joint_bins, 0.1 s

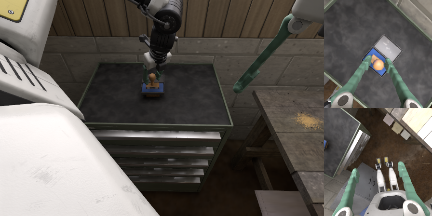R joints 168 -5 -99 90 -75 49 -172, 430 56 392, 0 0 -100, 0 -100 0, 124. L joints -31 138 34 98 -66 -1 36, 576 537 97, 8 37 -93, 98 -22 0, 43. Torso joints 440. Camera 178 57 579, 47 49 -74, 72 -69 0

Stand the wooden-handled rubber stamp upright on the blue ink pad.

128 128 128 128 128 128 128 255 128 128 128 128 128 128 128 113 128
